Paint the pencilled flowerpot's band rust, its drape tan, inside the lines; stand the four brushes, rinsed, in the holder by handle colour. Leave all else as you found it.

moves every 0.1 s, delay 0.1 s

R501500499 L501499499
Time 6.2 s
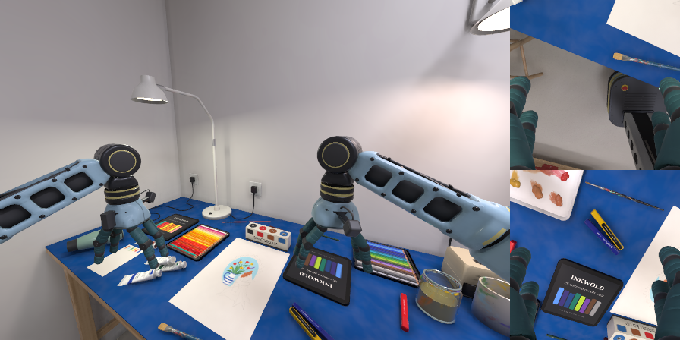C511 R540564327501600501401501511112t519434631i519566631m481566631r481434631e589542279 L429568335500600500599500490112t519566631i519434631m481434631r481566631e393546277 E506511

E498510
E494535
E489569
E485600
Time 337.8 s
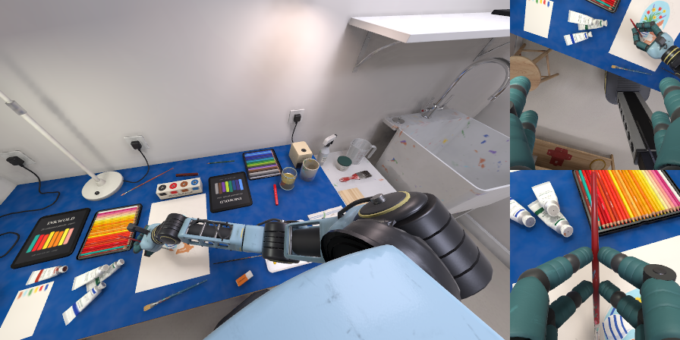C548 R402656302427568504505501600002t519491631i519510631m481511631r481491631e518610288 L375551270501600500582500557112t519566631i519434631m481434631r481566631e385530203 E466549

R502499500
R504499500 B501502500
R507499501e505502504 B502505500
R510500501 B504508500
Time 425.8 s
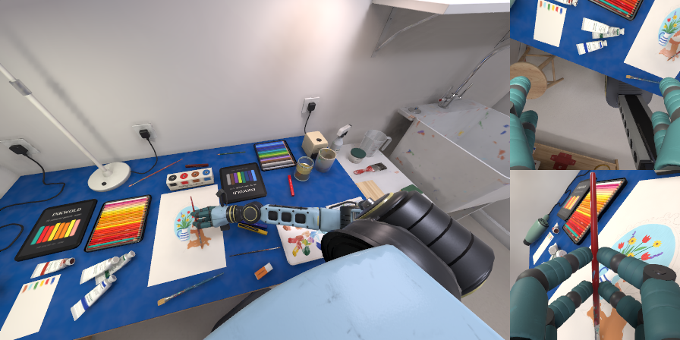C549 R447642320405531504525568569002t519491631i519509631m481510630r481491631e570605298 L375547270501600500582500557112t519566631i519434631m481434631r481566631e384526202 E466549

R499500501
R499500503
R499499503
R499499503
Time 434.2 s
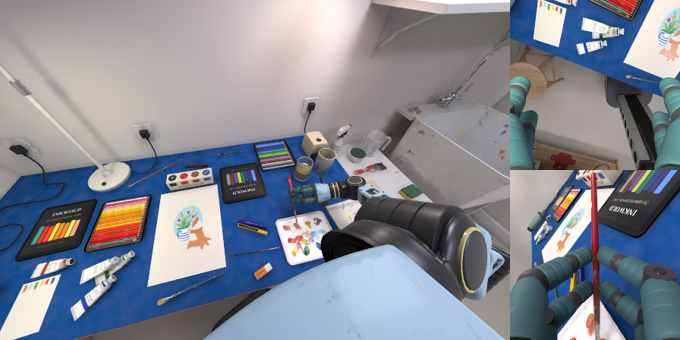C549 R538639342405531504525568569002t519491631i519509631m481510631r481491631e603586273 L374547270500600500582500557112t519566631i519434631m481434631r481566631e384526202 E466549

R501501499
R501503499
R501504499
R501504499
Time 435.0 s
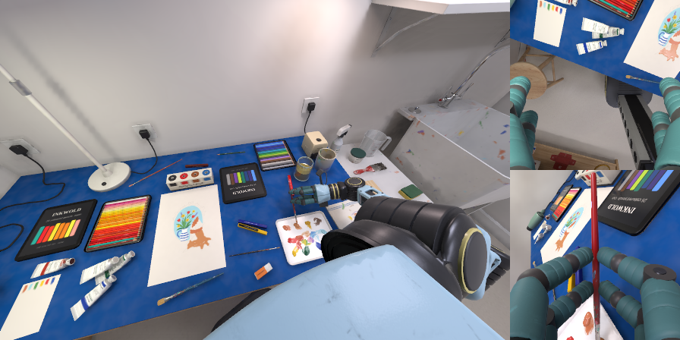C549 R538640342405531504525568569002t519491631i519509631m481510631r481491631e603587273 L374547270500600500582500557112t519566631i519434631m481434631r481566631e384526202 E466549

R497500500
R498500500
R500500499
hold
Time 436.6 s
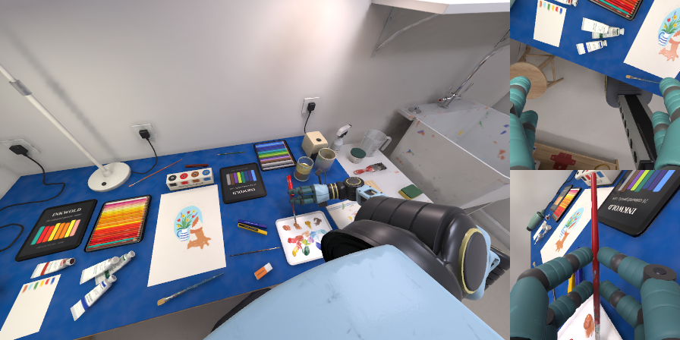C549 R537640342405531504525568569002t519491631i519509631m481510631r481491631e603587273 L374547270500600500582500557112t519566631i519434631m481434631r481566631e384526202 E466549

R490488496
R485489495
R480492494
R476494493
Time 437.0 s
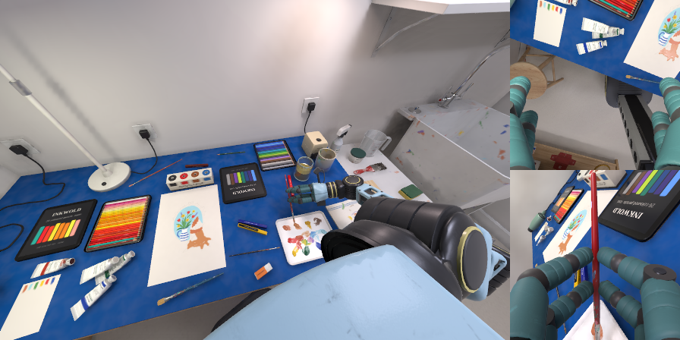C549 R533636341405531504526568569002t519491631i519509631m481510631r481491631e604586272 L374547270500600500582500557112t519566631i519434631m481434631r481566631e384526202 E466549

R474494494
R471494493
R469495492
R467495492
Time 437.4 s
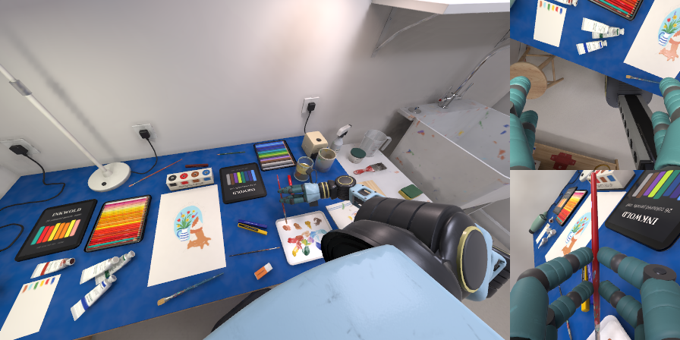C549 R524634339405531504525568569002t519491631i519509631m481510631r481491631e603586272 L374547270500600500582500557112t519566631i519434631m481434631r481566631e384526202 E466549

R466495494
R466495495
R466496495e496503512
R467497495
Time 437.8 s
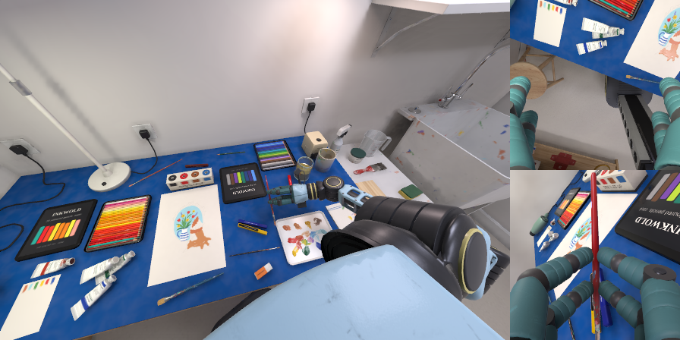C549 R513633338405531504525568569002t519491631i519509631m481510631r481491631e602588274 L374547270500600500582500557112t519566631i519434631m481434631r481566631e384526202 E466549

R468498495
R469499496
R469500496m500493497r500505498
R468502495
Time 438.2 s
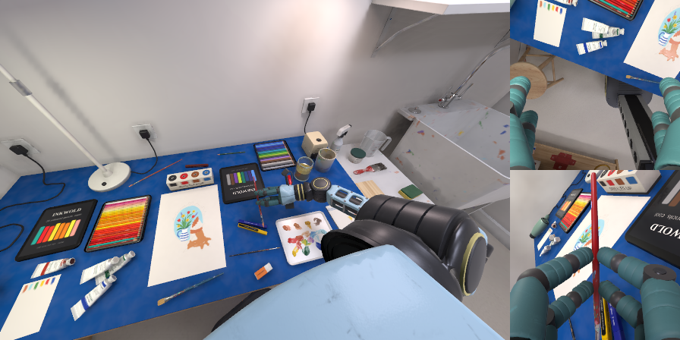C549 R502633336405531504525568569002t519491631i519509631m481510631r481491631e600590279 L375547270500600500582500557112t519566631i519434631m481434631r481566631e384526202 E466549

R468502493
R469502492
R470502492
R470501492
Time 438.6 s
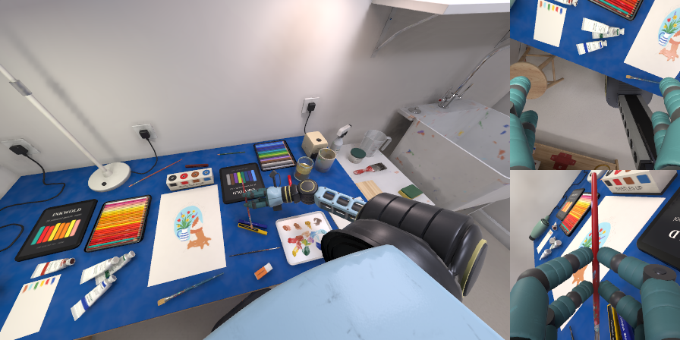C549 R491634334405531504525568569002t519491631i519509631m481510630r481491631e596593283 L375547270500600500582500557112t519566631i519434631m481434631r481566631e384526202 E466549

R469501493e489506517
R469501493
R469502492
R469502491
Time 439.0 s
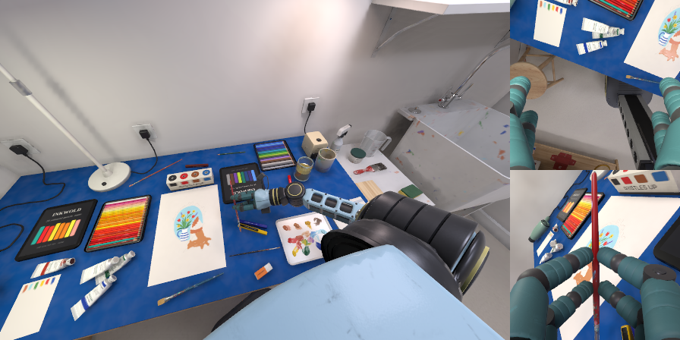C549 R480634332405531504525568569002t519491631i519509631m481510630r481491631e592595288 L375547270500600500582500557112t519566631i519434631m481434631r481566631e384526202 E466549

R469503490
R469504492
R470505493
R470506494
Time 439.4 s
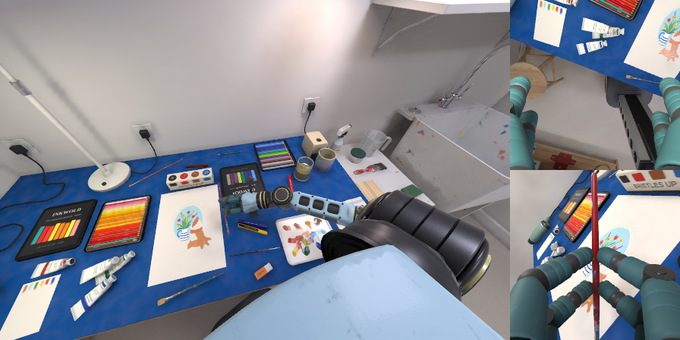C549 R469635329405531504525568569002t519491631i519509631m481510630r481491631e586598292 L375547270500600500582500557112t519566631i519434631m481434631r481566631e384526202 E466549

R470506494
R471505495
R472505495
R473506496
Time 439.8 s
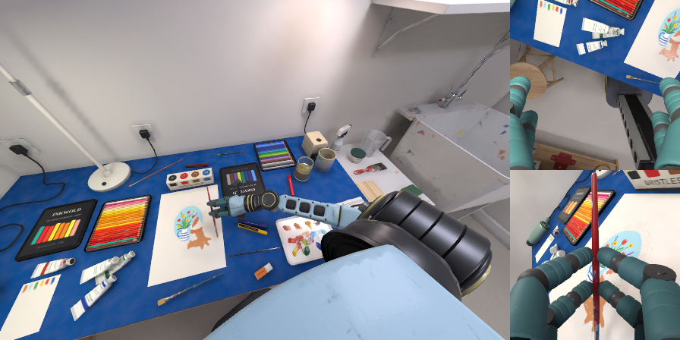C549 R459637327405531504525568569002t519491631i519509631m481510630r481491631e579602296 L375547270500600500582500557112t519566631i519434631m481434631r481566631e384526202 E466549

R474508497
R478508497
R483507497
R489505497
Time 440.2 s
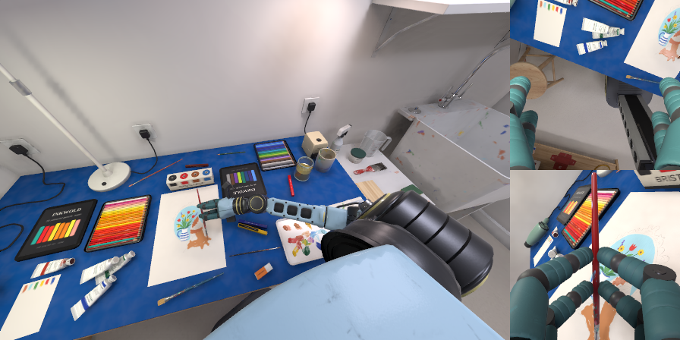C549 R450640326405531504525568569002t519491631i519509631m481510630r481491631e572605297 L375547270500600500582500557112t519566631i519434631m481434631r481566631e384526202 E466549

R494504498
hold
hold
hold
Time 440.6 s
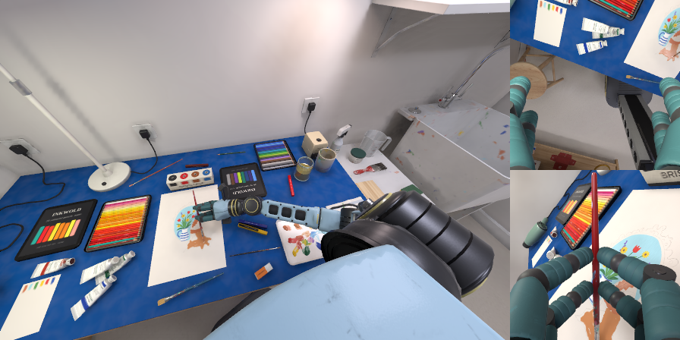C549 R448641326405531504525568569002t519491631i519509631m481510630r481491631e570606296 L375547269500600500582500557112t519566631i519434631m481434631r481566631e384526202 E466549

hold
hold
hold
hold
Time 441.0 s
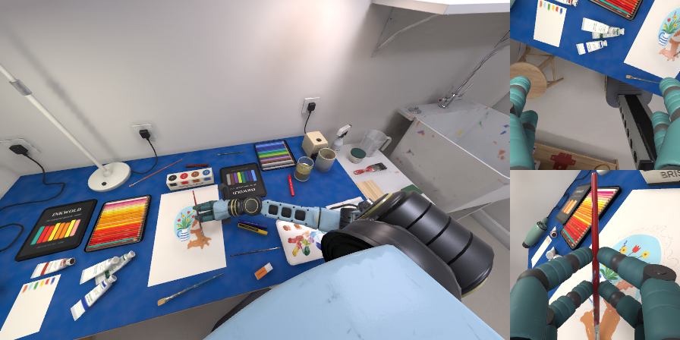C549 R448641326405531504525568569002t519491631i519509631m481510630r481491631e570606296 L375547269501600500582500557112t519566631i519434631m481434631r481566631e384526202 E466549

R501499500
hold
hold
R501501500
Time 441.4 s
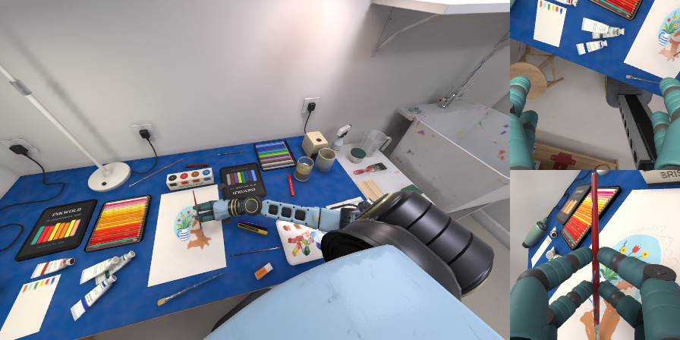C549 R448641326405531504525568569002t519491631i519509631m481510630r481491631e570606296 L375547270501600500582500557112t519566631i519434631m481434631r481566631e384526202 E466549

R501502501
R501503501
R501502500
R501502500
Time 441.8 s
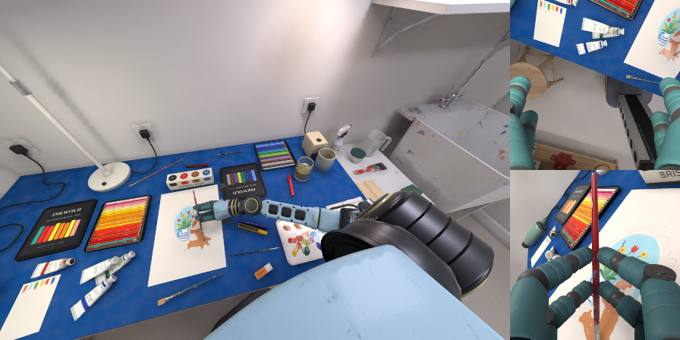C549 R448642326405531504525568569002t519491631i519509631m481510630r481491631e569606296 L375547270501600500582500557112t519566631i519434631m481434631r481566631e384526202 E466549

R501501501
hold
hold
hold
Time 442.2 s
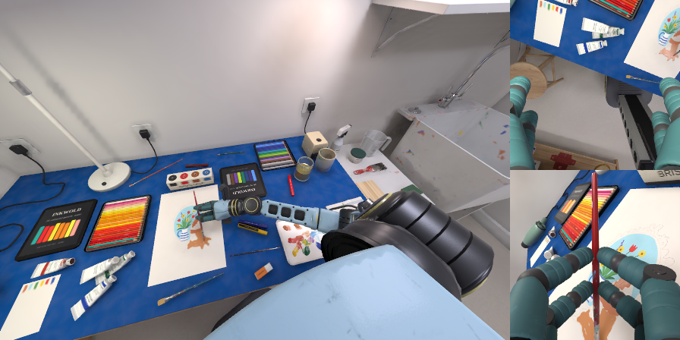C549 R448643327405531504525568569002t519491631i519509631m481510630r481491631e569606296 L375547270501600500582500557112t519566631i519434631m481434631r481566631e384526202 E466549

hold
R500499498
hold
R499499497e499499504
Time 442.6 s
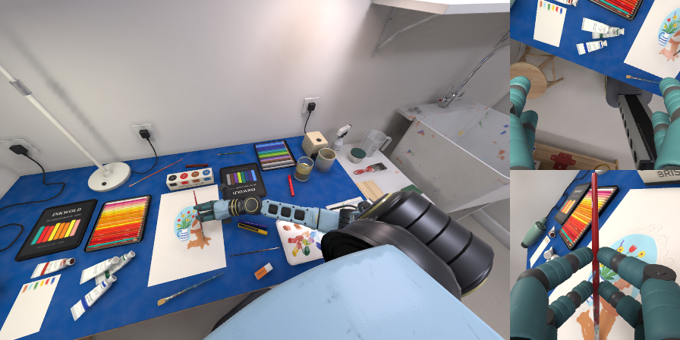C549 R448643327405531504525568569002t519491631i519509631m481510630r481491631e569606296 L375547270501600500582500557112t519566631i519434631m481434631r481566631e384526202 E466549

R498499497
R497499496
R497500496
hold
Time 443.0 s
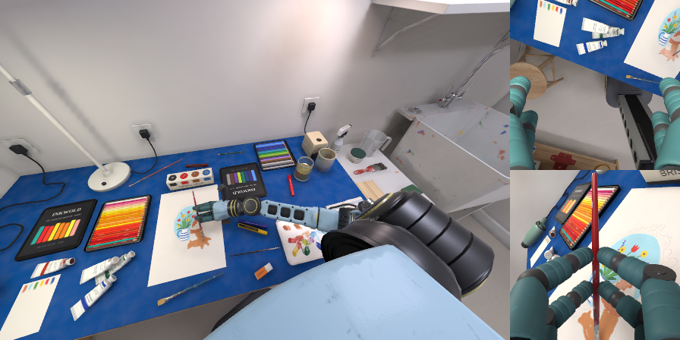C549 R447642326405531504526568569002t519491631i519509631m481510630r481491631e569606297 L375547270501600500582500557112t519566631i519434631m481434631r481566631e384526202 E466549

hold
hold
hold
R500499498
